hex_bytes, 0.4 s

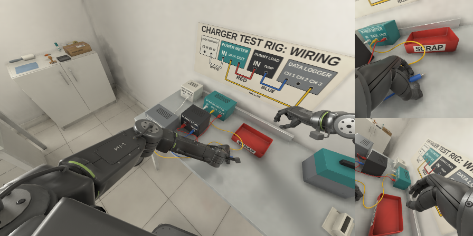R 408 418 361, -11 96 26, -28 -28 92, 16, tips 12 25 105, 20 53 105, 5 53 105, -8 34 55, -18 33 50. L 264 661 335, 45 88 -12, -26 0 -97, 14, tips 14 -21 90, 14 -58 92, 5 -36 63, -8 -34 56, -18 -33 50. Base. Head 18 47. Camera 660, 0 73 68, 100 0 0

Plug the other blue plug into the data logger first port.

800800800800800800CDF8008008008008008008008008008008008008008008007EF807811800800800EB38007C07F58088487FE800800800800800800800800800800800800800800
